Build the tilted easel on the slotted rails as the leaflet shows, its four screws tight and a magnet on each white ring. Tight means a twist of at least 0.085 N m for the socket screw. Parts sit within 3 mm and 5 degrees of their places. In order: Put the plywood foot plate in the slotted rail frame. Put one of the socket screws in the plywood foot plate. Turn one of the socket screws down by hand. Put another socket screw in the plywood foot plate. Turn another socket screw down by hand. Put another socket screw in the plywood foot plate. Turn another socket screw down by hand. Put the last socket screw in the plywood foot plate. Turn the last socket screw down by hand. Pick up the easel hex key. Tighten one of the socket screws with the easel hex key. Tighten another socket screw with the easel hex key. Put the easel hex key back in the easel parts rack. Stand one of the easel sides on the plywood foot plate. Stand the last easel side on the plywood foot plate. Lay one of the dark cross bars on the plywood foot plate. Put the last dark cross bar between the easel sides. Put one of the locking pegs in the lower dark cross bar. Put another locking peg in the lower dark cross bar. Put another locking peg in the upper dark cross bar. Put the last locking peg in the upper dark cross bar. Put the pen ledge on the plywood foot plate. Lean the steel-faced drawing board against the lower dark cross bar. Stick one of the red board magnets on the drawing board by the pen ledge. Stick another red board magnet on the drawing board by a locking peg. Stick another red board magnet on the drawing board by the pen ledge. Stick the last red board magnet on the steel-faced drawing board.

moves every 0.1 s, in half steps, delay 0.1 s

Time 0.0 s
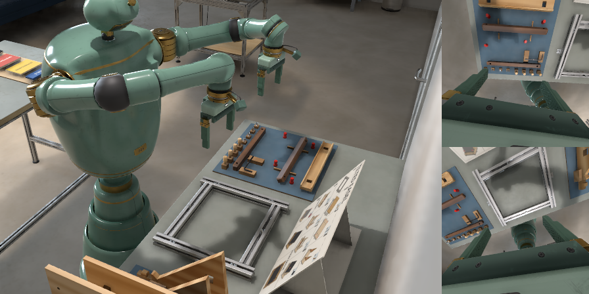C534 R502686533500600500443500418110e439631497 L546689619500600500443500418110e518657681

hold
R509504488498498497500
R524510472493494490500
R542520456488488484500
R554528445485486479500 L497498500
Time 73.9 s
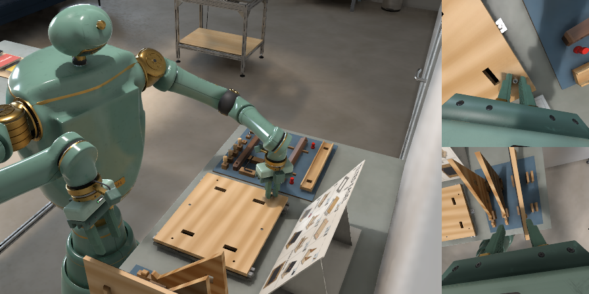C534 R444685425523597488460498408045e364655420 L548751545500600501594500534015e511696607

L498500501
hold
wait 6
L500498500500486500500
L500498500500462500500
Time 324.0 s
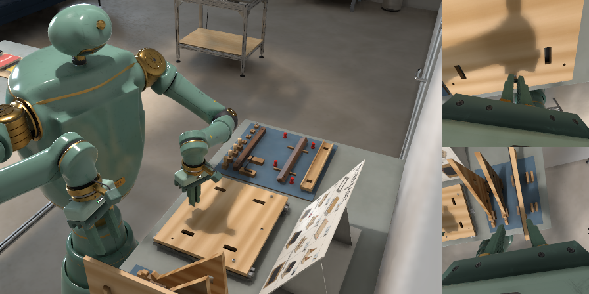C534 R444685425523597488460498408045e364655421 L483740521500600501424501435008e507704588

L457510422497508500500
L458508424497508500500
L456506423498508501500
L465504439498506501500e468508439
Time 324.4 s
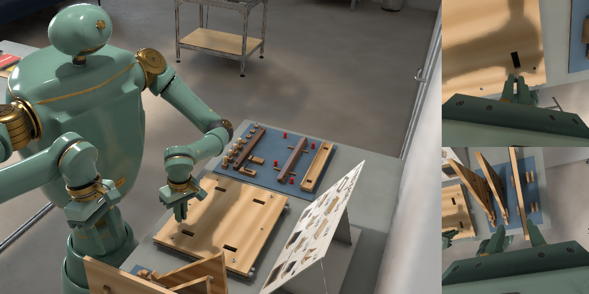C534 R444685425523597488460498408045e364655421 L474742504501600501420501440008e503705570

L475504459498504501500
L486502481
hold
L500498500
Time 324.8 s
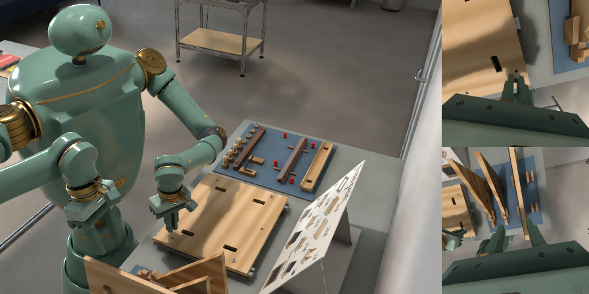C534 R444685425523597488460498408045e364655420 L469743497500600501418500442008e498705560

hold
L500500500
L499504498
L500506497
L501508494
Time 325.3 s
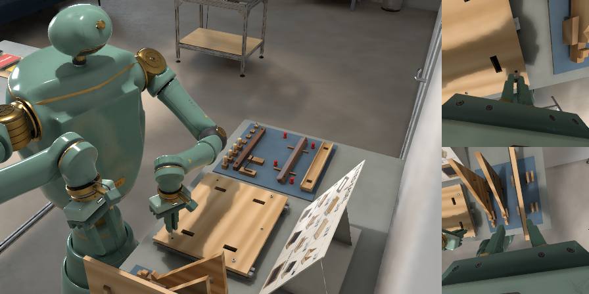C534 R444685425523597488460498408045e364655420 L469743496500600500418500442008e498706560

L501510494
L499508496
L499506498
L500504500
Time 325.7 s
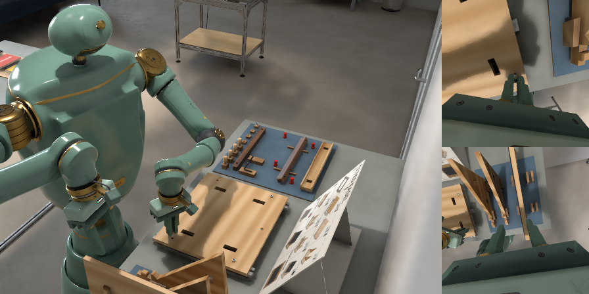C534 R444685425523597488460498408045e364655420 L469745495500600500418500442008e496707560

L500506500
L498506501
L498504501
L500504500
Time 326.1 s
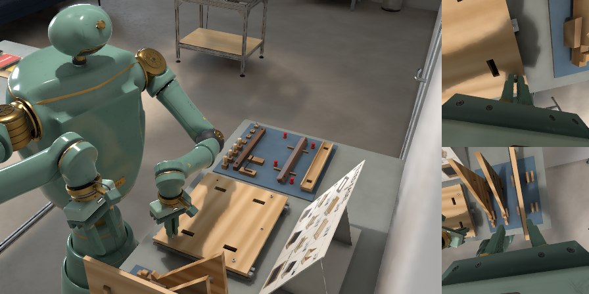C534 R444685425523597488460498408045e364655420 L469746495500600500418500442008e496708560

L500504500
L500504500
L500504500
L500500500
hold
